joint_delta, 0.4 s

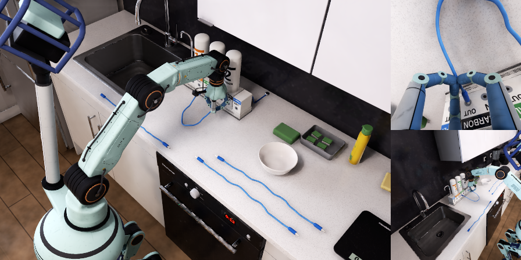R joints -7 31 61 -2 77 -33, 584 71 968, 0 0 -100, 76 65 0, 1, tips 0 -7 132, 9 6 133, -7 1 131. Torso joints 160. Base. Camera -201 -886 2080, 41 58 -71, 81 -58 0

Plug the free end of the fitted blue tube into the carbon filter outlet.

R501500501500499499499t500508494i486490488m512497491 B500500500
